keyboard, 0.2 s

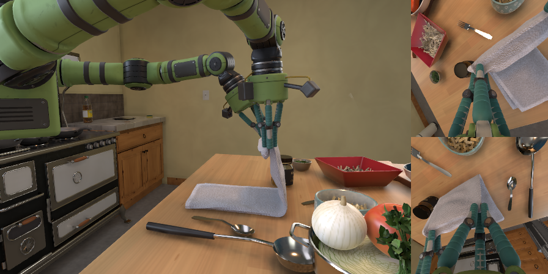R 140 102 578, 7 100 1, -21 3 -98, 7. L 164 102 719, 53 83 -18, -43 9 -90, 7. Camera 271, 0 15 99, 100 0 0

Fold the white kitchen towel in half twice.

R> a37 f11 w8 q1 j1 x3 L> a38 f10 w8 k1 e1 j7 x3
